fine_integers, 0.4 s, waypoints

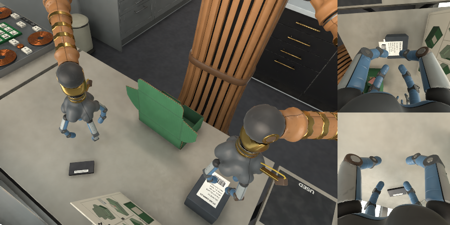R 677 -238 66, -1 0 -100, 28 96 0, 98, tips 0 -59 179, 58 0 179, 0 59 178, -59 0 179. L 614 315 209, 0 0 -100, 75 66 0, 50, tips 0 35 179, 34 0 179, 0 -34 178, -34 0 179. Base. Camera 988 280 871, -56 -29 -78, -56 82 10
67734,-23788,6587,-4510,-31043,67,9826,0,-5899,17856,5835,-6,17874,-18,5886,17836,-5893,2,17857,61384,31470,20931,-12952,-28602,-16,4953,0,3477,17881,3423,26,17889,31,-3436,17830,-3438,7,17864,0,0,0

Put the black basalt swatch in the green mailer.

79947,-14895,6127,-411,-31445,29,9831,0,-5911,17853,5855,-6,17866,-18,5908,17828,-5913,2,17849,61360,31563,20911,-12952,-28604,-13,5018,0,3537,17953,3410,36,17893,31,-3472,17844,-3408,7,17841,6,-2,1
